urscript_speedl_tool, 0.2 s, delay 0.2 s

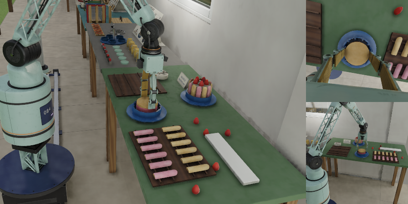R 21 667 1264, 0 100 0, 34 0 -94, 102. Base. Camera 743, 3 47 88, 100 -7 0

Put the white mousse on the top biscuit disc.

speedl(in_tool([0.000, 0.000, 0.000, 0.00, 0.00, 0.00]), a=5)
rq_move(89)
set_base([0.000, 0.000, 0.00])
